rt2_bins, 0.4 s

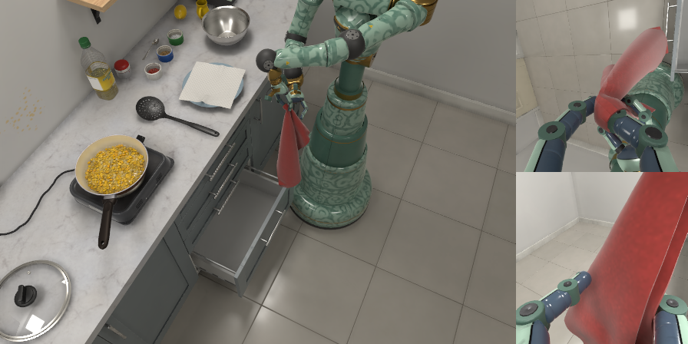R 403 -62 1103, 84 49 -24, 50 -87 0, 14, tips 0 -12 96, 0 12 96. L 437 -85 1174, 7 43 -90, -16 -89 -44, 0, tips 0 0 96, 0 -6 99. Camera 1258 266 2193, -47 -27 -84, -45 89 -3

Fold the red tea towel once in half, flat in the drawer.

0 128 127 128 128 128 128 255 128 133 128 128 123 128 128 128 128 128 128 128 255 128 128 128 128 128 128
